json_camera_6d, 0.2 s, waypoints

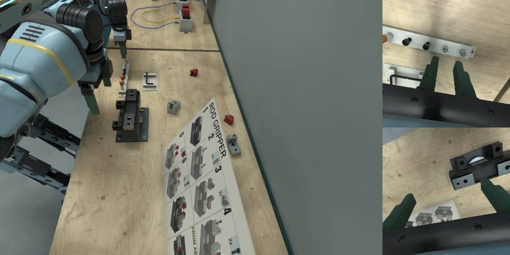R -260 -92 642, -9 65 76, 3 -76 65, 110. L -319 -350 1054, -8 65 76, -10 -76 64, 26. Base. Camera 694, 9 -65 -75
{"right": {"position": [-0.260, -0.092, 0.642], "rotation": [-0.996, -0.079, -0.047, 0.029, -0.756, 0.654], "gripper": 0.110}, "left": {"position": [-0.319, -0.350, 1.054], "rotation": [-0.992, 0.022, -0.127, -0.099, -0.759, 0.643], "gripper": 0.026}, "base": [0.000, 0.000, 0.000]}

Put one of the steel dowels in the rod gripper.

{"right": {"position": [-0.259, -0.092, 0.642], "rotation": [-0.996, -0.079, -0.047, 0.029, -0.756, 0.654], "gripper": 0.110}, "left": {"position": [-0.323, -0.337, 1.075], "rotation": [-0.991, 0.032, -0.133, -0.111, -0.758, 0.643], "gripper": 0.026}, "base": [0.000, 0.000, 0.000]}
